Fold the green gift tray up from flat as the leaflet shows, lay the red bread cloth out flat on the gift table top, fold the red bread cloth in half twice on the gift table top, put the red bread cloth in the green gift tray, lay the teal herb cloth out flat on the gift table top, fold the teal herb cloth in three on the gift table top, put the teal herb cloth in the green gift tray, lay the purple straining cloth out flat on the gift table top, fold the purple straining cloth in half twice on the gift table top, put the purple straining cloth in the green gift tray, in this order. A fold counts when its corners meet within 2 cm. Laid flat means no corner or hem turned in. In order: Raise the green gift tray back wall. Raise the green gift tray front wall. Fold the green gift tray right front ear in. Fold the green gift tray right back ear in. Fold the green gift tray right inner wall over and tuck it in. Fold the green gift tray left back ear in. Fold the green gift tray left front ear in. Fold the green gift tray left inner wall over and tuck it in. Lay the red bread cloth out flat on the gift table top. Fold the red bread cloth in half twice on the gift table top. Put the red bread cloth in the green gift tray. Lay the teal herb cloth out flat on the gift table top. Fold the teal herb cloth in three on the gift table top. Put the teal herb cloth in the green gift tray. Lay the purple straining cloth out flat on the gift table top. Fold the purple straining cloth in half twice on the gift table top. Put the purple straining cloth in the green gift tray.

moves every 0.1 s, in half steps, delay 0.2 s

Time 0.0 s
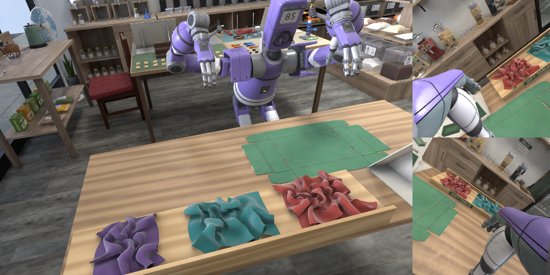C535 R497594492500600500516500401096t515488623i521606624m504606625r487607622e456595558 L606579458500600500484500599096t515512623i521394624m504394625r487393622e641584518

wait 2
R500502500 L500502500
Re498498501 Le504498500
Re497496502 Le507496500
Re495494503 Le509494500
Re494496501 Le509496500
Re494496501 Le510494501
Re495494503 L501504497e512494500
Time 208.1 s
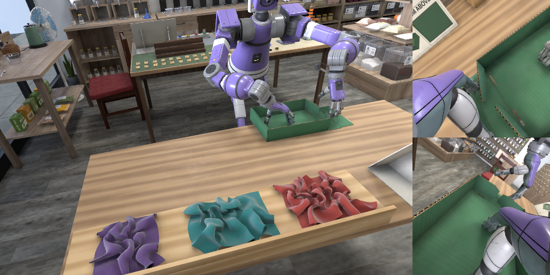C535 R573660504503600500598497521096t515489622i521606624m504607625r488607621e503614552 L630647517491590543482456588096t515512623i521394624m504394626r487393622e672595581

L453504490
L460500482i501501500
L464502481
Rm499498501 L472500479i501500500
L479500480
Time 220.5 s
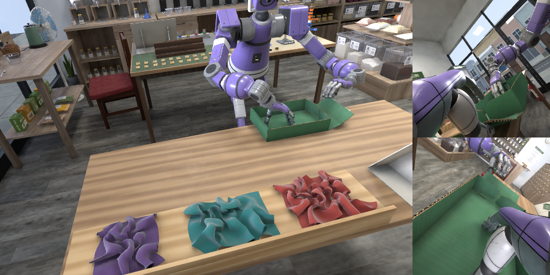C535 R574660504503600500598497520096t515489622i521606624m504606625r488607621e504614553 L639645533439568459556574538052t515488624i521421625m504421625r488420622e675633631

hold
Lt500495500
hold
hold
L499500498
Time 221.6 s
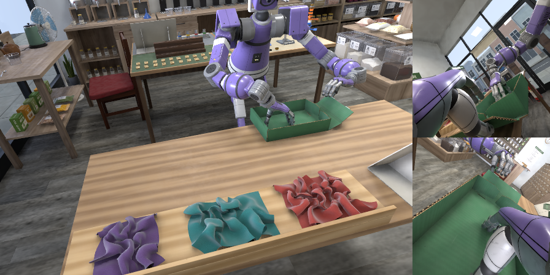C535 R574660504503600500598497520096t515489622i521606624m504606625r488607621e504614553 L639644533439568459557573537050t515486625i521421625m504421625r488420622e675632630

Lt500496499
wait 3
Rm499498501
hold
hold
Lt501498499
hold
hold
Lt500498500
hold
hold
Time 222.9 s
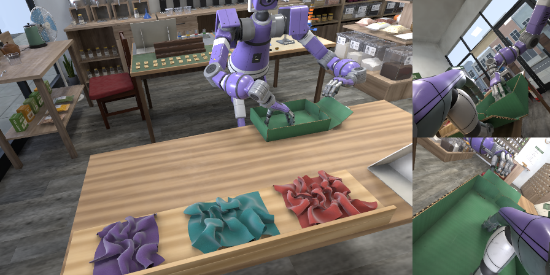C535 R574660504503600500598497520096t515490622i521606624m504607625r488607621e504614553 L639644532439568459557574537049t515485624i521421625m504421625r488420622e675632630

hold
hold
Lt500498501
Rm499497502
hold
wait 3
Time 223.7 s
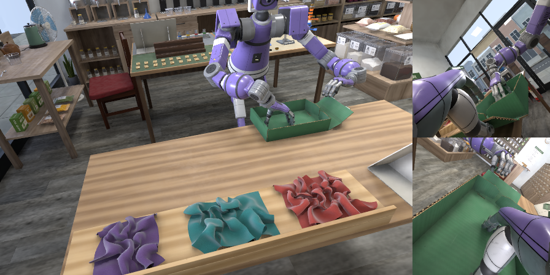C535 R574660504503600500598497520096t515490622i521606624m504606626r488607621e504614553 L639644533439568459557573537050t515486625i521421625m504421625r488420622e675632630

L492486486502506496500t501497499
Rm499498501 L483468475506512494500e516476459
L475462468507514492500
L472464467505514493500
Rm499498500 L470470468505514493500t499496500
L468470468504514491500
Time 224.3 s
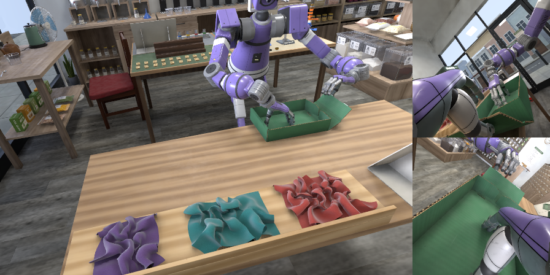C535 R574660504503600500598497520096t515490622i521606624m504606626r488607621e504614553 L636639529439572466562570535050t516486624i521421625m504421625r488420622e677628623

L464476470504514491500t499496500
L463478471502512492500
L459482473502512492500
Rm499497501 L458486475504514491500
L457488476504514491500
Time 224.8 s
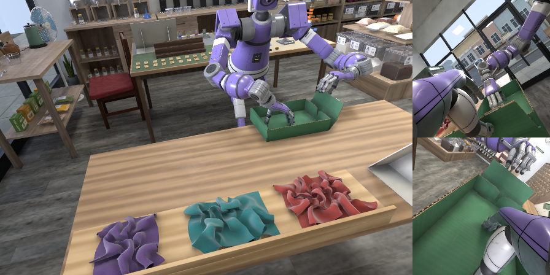C535 R574660504503600500598498520096t515490622i521606624m504607625r488607621e504614553 L628632522441577476571564530049t515485624i521421625m504421625r488420622e675624608

L458492478502514492500
Rm499497502 L464494481501512497500t499498500
L471496486500510500500
L475498489
L474504492
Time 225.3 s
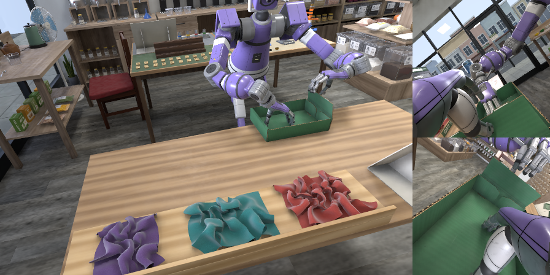C535 R574660504503600500598498520096t515490622i521606624m504607625r488607621e504614552 L616629516444582485579558521049t515485624i521421625m504421625r488420622e670621595

L473508493500500500500
L473512493t499497499e494502494
L474514492
L475516493
L484512496
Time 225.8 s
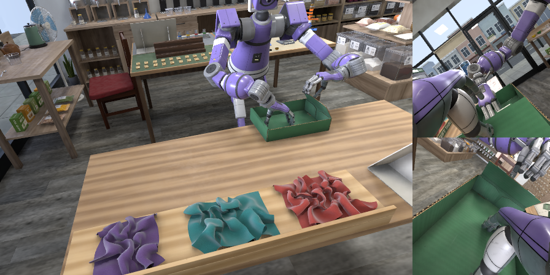C535 R574660504503600500598497520096t515490622i521606624m504606625r488607621e504614553 L610629515444582487580557519051t515487625i521421625m504421625r488420622e667622592

L494508497t500494500
hold
hold
hold
hold
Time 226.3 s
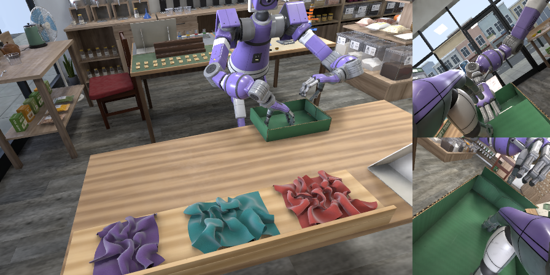C535 R574660504503600500598497520096t515490622i521606624m504606625r488607621e504614553 L606631514444582487580557519050t514486624i521421625m504421625r488420622e666623591

Lt501496500
hold
Lt501497500
hold
Rm499498501
Rt501503501 Lt501498500
hold
Lt501499500
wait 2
Rt501503500
hold
Lt502500501
Rt501503501
L499504498
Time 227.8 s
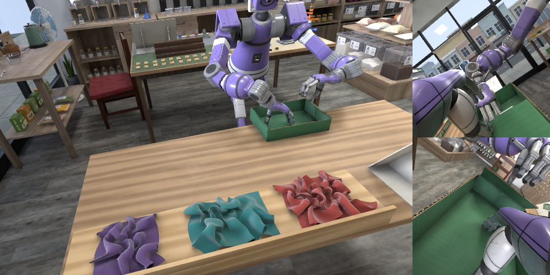C535 R574660504503600500598497520096t515490622i521606624m504606625r488607621e504614553 L606631514444582487580557519049t515485624i521421625m504421625r488420622e666623591

hold
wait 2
Lt501500499
hold
Lt501501499
Rm500498500
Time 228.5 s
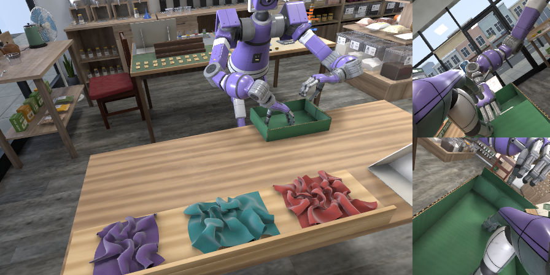C535 R574660504503600500598497520096t515490622i521606624m504606625r488607621e504614552 L606631514444582487580557519049t515485625i521421625m504421625r488420622e666623591

Lt502501500
hold
Lt502501501
L495508499
Rm499498502 L486516496
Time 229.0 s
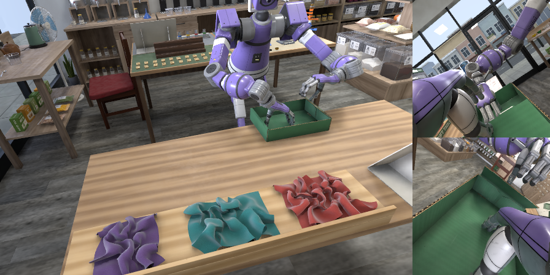C535 R574660504502600500598498520096t516490622i521606624m504606624r488607621e504614552 L606631514444582487580557519049t515485624i521421625m504421625r488420622e666623591

L482524497
L484528496
L486530496
L491528496
L494524497
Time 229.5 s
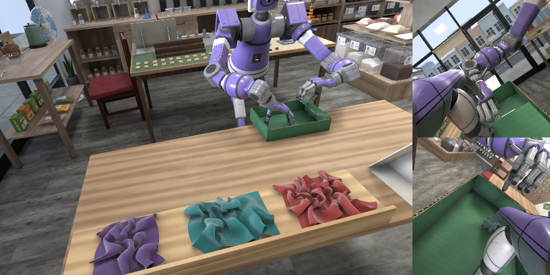C535 R574660504503600500598497520096t516490623i521606624m504606625r488607621e504614552 L603636513444582487580557519050t515486625i521421625m504421625r488420622e664624591

L496520498
Rt502503500 L498516497
hold
Rt502503501 L505490501499500503500t499501500
L516462504499500505500
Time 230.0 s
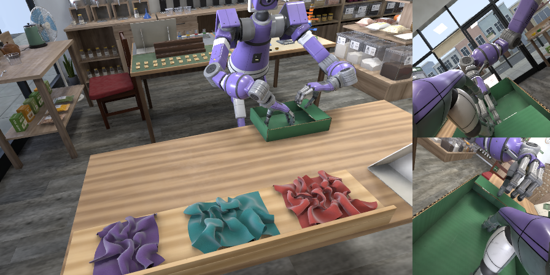C535 R574660504503600500598497520096t516490622i521606624m504607625r488607621e504614552 L602640513444582487580557519049t517485625i521421625m504421625r488420622e662626591

L532450507499500510500
L543454507498500513500
L556470509497500515500t500502500
L574484513496500516500
L585498516496500516500
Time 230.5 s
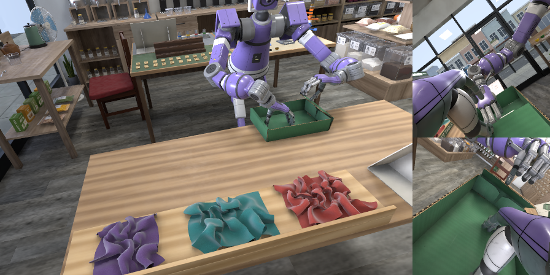C535 R574660504503600500598497520096t516490623i521606624m504606625r488607621e504614552 L609630515438577485575564518049t515485625i521421625m504421625r488420622e665625593

L586510518496500514500e523494524
Rt502502500 L579514517
R498518501502502503500 L572510517499498503500
L565506518501498502500t500499500
Rt502503501 L564504519
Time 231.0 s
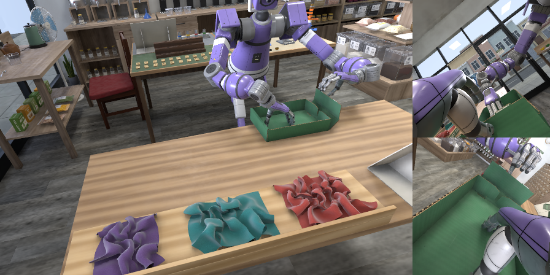C535 R574660504503600500598497520096t516490623i521606624m504606625r488607621e504614553 L628630519430570483568572516050t515486624i521421625m504421625r488420622e671624599

L551522521502498499500
L525554520502496496500
L503564514501496495500
L493548504501498495500
L490526499
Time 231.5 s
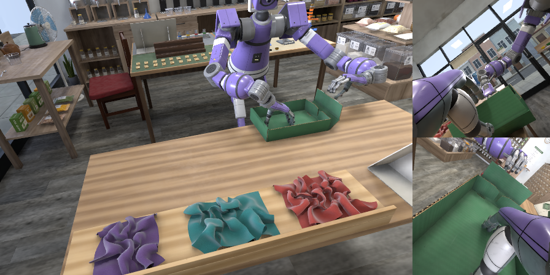C535 R574660504503600500598497520096t516489622i521606624m504606625r488607621e504614553 L642638525431570481568571519050t515486625i521421625m504421625r488420622e674624604

L495510499
Rm498498501
hold
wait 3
Rm498498500
hold
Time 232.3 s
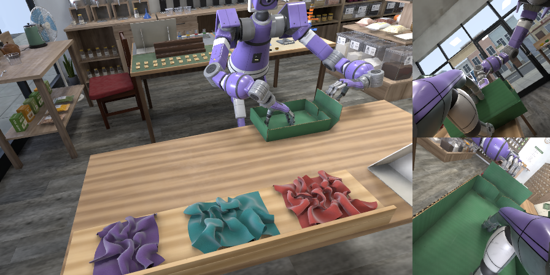C535 R574660504503600500598497520096t516490623i521606624m504606625r488607621e504614553 L641643526433571481569570519050t515486625i521421625m504421625r488420622e673626606

Rt503503500
Rm498498501
Rt503502500
hold
Rm498497502 L501502497
hold
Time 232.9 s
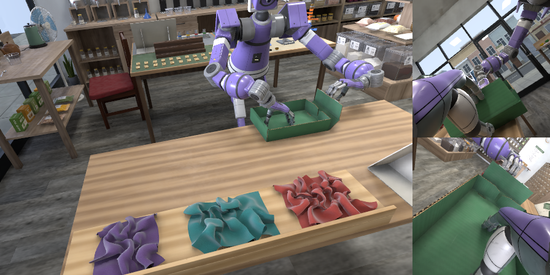C535 R574660504502600500598498520096t516490622i521606624m504607625r488607621e504614552 L641643526433571481569570519050t515486625i521421625m504421625r488420622e673626606

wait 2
L483498494500502500500
L466494489500504500500e496500493
L456492488
L453490490
L447494489
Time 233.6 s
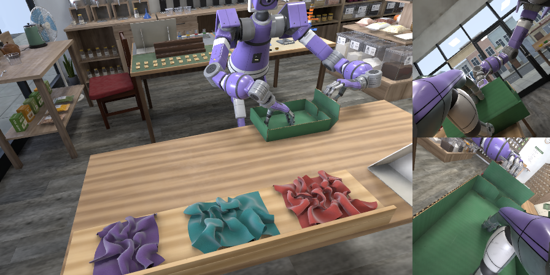C535 R574660504503600500598497520096t516490622i521606624m504606625r488607621e504614552 L637642525432571482569570518050t515486625i521421625m504421625r488420622e673626605

L445496488i500499500
L444504486501500497500
L445512485501500495500
L456516488504500491500
L470518492504500486500
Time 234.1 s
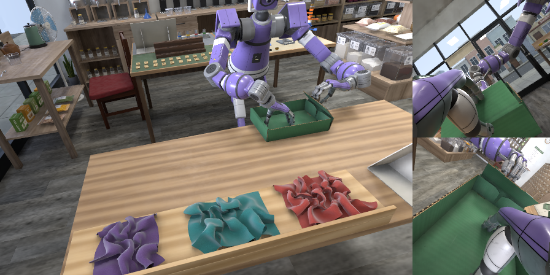C535 R574660504503600500598497520096t516490622i521606624m504606625r488607621e504614552 L622641522434573483570569518049t515486625i521421625m504421625r488420622e669629603

L479518496505500481500i501499500
L485520497505500476500
L489520497507500475500m500499500
L491520496507500475500i499500500e512480489
L494522497507500475500m500499501
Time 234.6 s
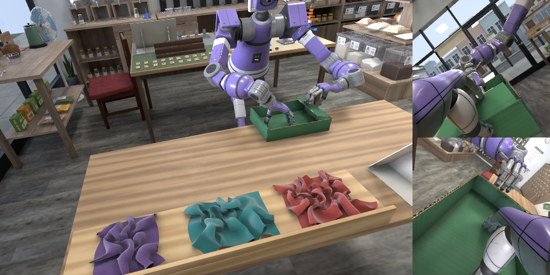C535 R574660504503600500598497520096t516490622i521606624m504606625r488607621e504614552 L616646521446583486581555521052t515487624i522420625m504421625r488420622e668628601

L496524498507500475500
L502524499505500481500t500497500m500499501
L504524500505500485500
Rm499497501 L504516500504500491500
Lt500500499
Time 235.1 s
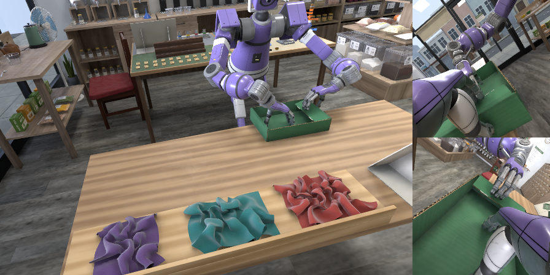C535 R574660504503600500598497520096t516490622i521606624m504607625r488607621e504614552 L615651520464593490590537523051t515486624i521420625m504420625r488420622e670624598

Lt500501500
hold
Li501501500m500502500
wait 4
Lm500503500
hold
hold
hold
Li499501500m500503500
Rm498497501
Lm500504500
hold
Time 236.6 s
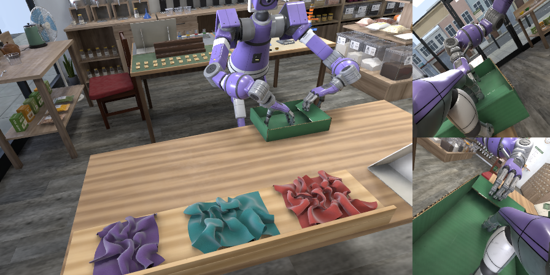C535 R574660504503600500598497520096t516490622i521606624m504607625r488607621e504614552 L616652521466594491591535524050t515486624i521421625m504420626r488420622e670623598

hold
Lm501504499
Li501500500
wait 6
Lm500504499
hold
hold
hold
Rm499497501 L498506497502502492500t500499500m500501500r500505500
L494510494504504484500t500492499i499504500m500502500r500506500
L497516495505504481500
L501520497505504481500
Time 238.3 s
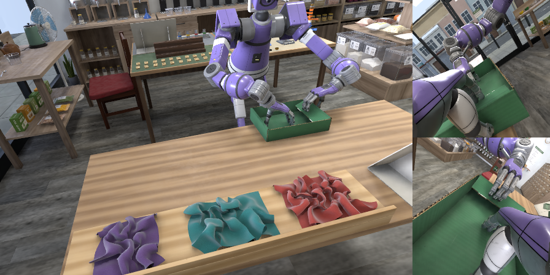C535 R574660504503600500598497520096t516490622i521606624m504606625r488607621e504614552 L616652521467594492591534524050t515486624i521421625m504420625r488420622e670623597

L503522498507506475500r500502500
L503520498506506471500t500495500i500504500m500504500
L507520500507502473500i500505500
L510516501506500478500t500497500i500506500r500502499
L510512501t500496500m500503500r500501500
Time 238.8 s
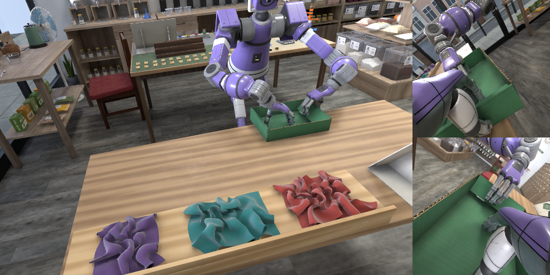C535 R574660504503600500598497520096t516490622i521606624m504606625r488607621e504614552 L616655520485599497597515520042t515480624i521424625m504422625r488426622e669620592

L510508501t500496500i500504500r500501500
Rm499497502 Lt500496499i500505499m500503499
Lt500496499i500505499m500503499r500501500
Li500505499
Lt500497500i500505499m500503500r500501500
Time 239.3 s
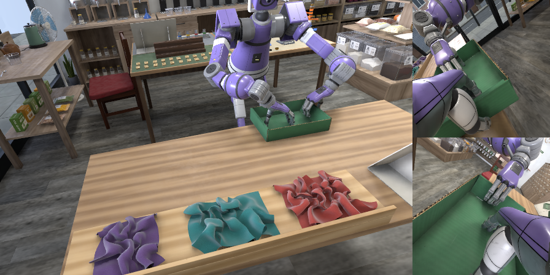C535 R574660504503600500598497520096t516490622i521606624m504607625r488607621e504614552 L618658521497600500598503520031t515473624i520428625m504427625r488428622e669619590

Rm498496501 Lt500497500i500506499r500501500
Lt500496499i500506499m500503500r500501500
Lt501495499i500507499m500504500r500501500
Lt501494499i500508499r500502500
Lt501493498m500505499
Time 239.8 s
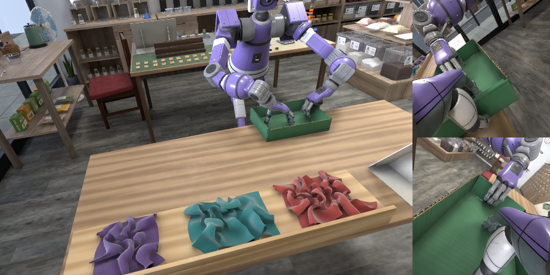C535 R574660504503600500598497520096t516490622i521606624m504606626r488607621e504614552 L618658521497600500598503520025t515469623i520430625m504429625r488429622e669619591

Lt501491498i500509498m500505499r500502500
Lt501490497i500510497m500506498r500502500
Lt501489497i500511498
Lt501487496i500511497m500506498r500503499
Lt501486496i500512498
Lt501485495i500513497m500507498
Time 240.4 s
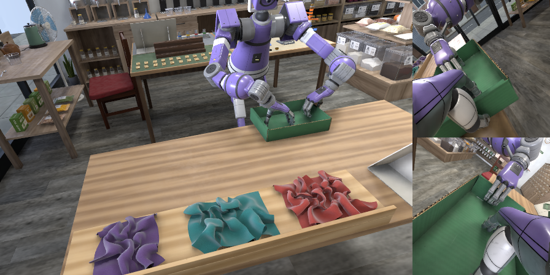C535 R574660504503600500598497520096t516490622i521606624m504606625r488607621e504614552 L618658521497600500598503520022t516468623i521431625m504431625r488431622e669619591

Lt501484495
Lt502482494i500514496m500507498
hold
Lt502480493i499515496m500508498
Lt502479492i499516495
hold
Rm498497501 Lt502477491i500517495m501509497r500502500
hold
Lt503475490i500518494
L502504499
Lt503473489i499519494m500510497r500503499
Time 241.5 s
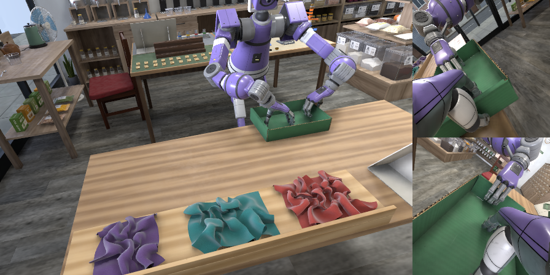C535 R574660504503600500598497520096t516490622i521606624m504606625r488607621e504614552 L618658521497600500598503520020t515468623i521433625m504432625r488433621e669619591

Lt503472488i499520493m500510496
hold
Rt502502501 Lt503470487i499521493m500511496
Rm499496501 Lt503470486
Lt503469485i499522492r500503500
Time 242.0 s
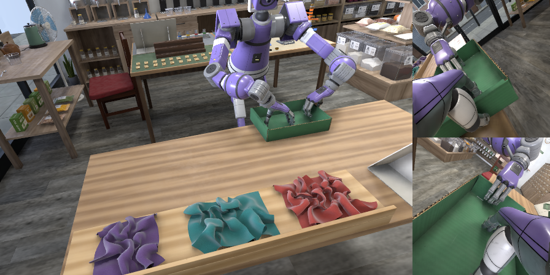C535 R574660504503600500598497520096t516490622i521606624m504606625r488607621e504614552 L618658521497600500598503520019t516467623i521433625m504433625r488433621e669619591

Rt502502500 Lt504468484m501511496
R497518502m499497501
Lt504467483i499523491m501512495r500505499
Rm499497501 L500502500501500502500
L500502500498500508500t504466482i499523491r500505499
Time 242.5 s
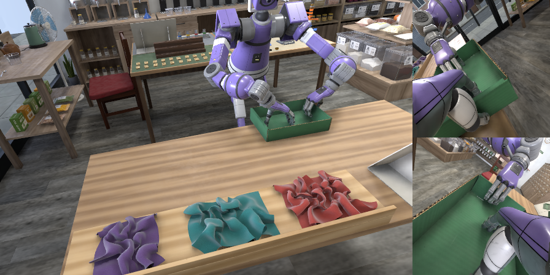C535 R574660504503600500598497520096t516489622i521606624m504606625r488607621e504614552 L619658521497600500598503520017t516466623i521434625m504434625r488434621e669619591

L502500499496500514500t504465481i499523491m500511496
L499498498497500515500
Rm499498501 L496496498498500517500t504470484i498519492m500508498r500504499
L499496498496500516500
L499496498496502516500i496520491m500508497
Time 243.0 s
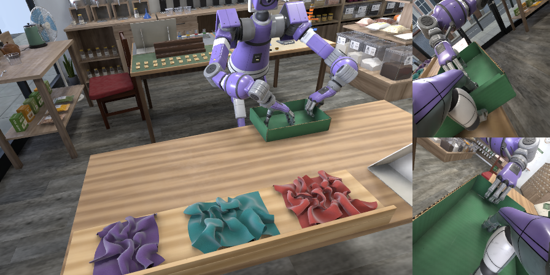C535 R574660504503600500598497520096t516490622i521606624m504605625r488607621e504614553 L620658521490599498597510520003t516459621i523442624m505441622r488439620e670620593

L500496500497502515500
L500496500498500513500i492521489r501504499
Rm499498502
Lt502469482i491522488
Rm499499502
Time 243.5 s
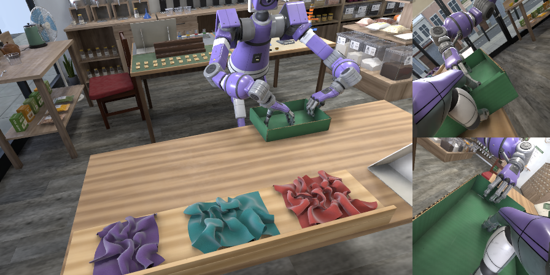C535 R574660504503600500598497520096t516490622i521606624m504606625r488607621e504614553 L620658521477597495595523520003t518460621i529442624m505441624r487440621e670622596

Rm499499501 Lt504470483i496522489m500509496r500505498
hold
hold
hold
hold
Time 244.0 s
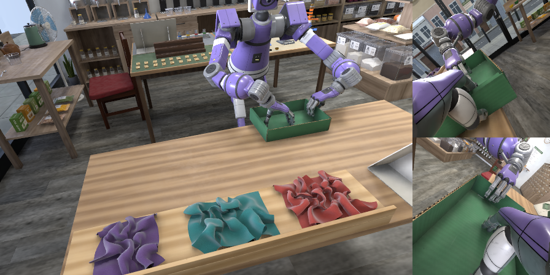C535 R574660504503600500598497520096t516490622i521606624m504606626r488607621e503614553 L620658521477597495595524520003t516459621i524441624m504441624r487440621e670622596

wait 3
Rm499500501
Rt501502501 Lt505470483i496523489r501506498
hold
hold
R498518501m499500500 L500496496i500520490
R498512501t501505501i500498500m499498500r500498500 L500496496500500500500
R500494500501502502500t501504501i500499500 L497498495500500493500
R502476499500504500500t501505501i500499500m500496500r500498500 L495498496502500487500
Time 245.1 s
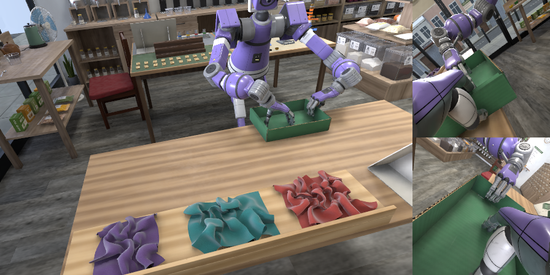C535 R574660504503600500598497520096t516490622i521606624m504606626r488607621e504614553 L620658521476597496595524520003t515459621i519442624m504441624r488440621e670622596

R503460498500506500500t500500501r500499500 L495500499503500485500
R510454497502508499500t499504502i500492501m501497500r500496500 L496502500504500484500
R524460489501514497500t498504501m501495500r500495500 L496504500503498482500t504469483i501524490m501510496
R537462481500520496500t499508500i500490501m500491500r500492500 L495502499503498482500
R544464480501524497500t499509500m500488500r500488500 L496502500503500482500
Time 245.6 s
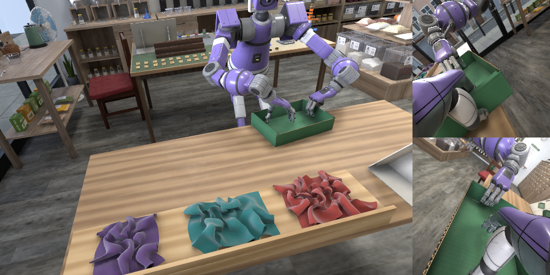C535 R574653504503600501599497515093t516494624i521602625m504602625r488604622e503612552 L619658521487599498597513520003t516459621i519440624m504442623r488443620e669620593

R545464479501526497500t500510500i500492500m500488500r500488500 L496504500504500484500t503468482i499525488m501508496
R544466480500526496500t500511500i500489500m500488500r500488500e518482487 L498504501503500489500
R546470483498524497500t500511500i500489500m500488500r500488500
R551474489499522498500t500510500i500488500m500488500r500488500
R560478496499522498500t500509500i500488500m500488500r500488500
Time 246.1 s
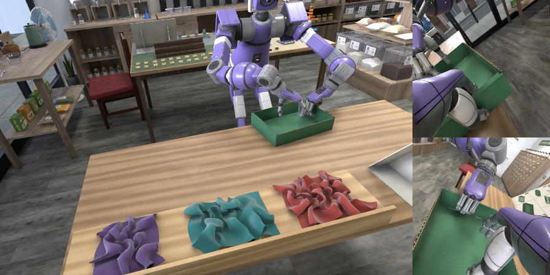C535 R585644499506600500600494496068t515506625i521590626m504588625r488589622e508608549 L619658520501600501598499521003t517460622i521442625m504443623r488445619e668618590

R559482499499522498500t500509500i500488500m500488500r500488500
R560484500499522498500t500502500i500494500m500495500r500495500
R562484499499522498500t500503500i500494500m500495500r500495500
R557488500499520498500t500504500i500494500m500495500r500495500
R546498504499514498500t500505500i500494500 Lt502466481m500507497
